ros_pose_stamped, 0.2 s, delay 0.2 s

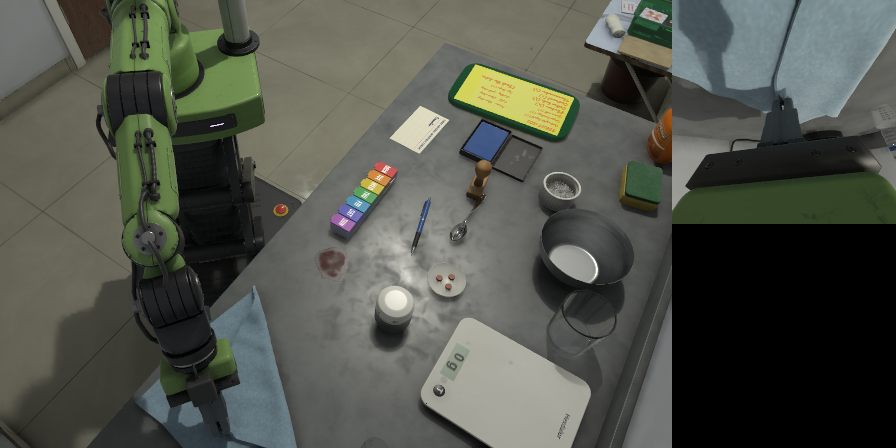R 693 44 796, 50 8 -86, -16 99 0, 3. Camera 913 172 1571, -56 11 -82, 19 98 0
pose: {position: {x: 0.6931, y: 0.0443, z: 0.7956}, orientation: {x: -0.075, y: 0.962, z: 0.020, w: 0.261}}
gripper: {position: 0.0035}

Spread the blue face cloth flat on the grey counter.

pose: {position: {x: 0.6838, y: 0.0998, z: 0.8595}, orientation: {x: -0.076, y: 0.962, z: 0.019, w: 0.260}}
gripper: {position: 0.0060}
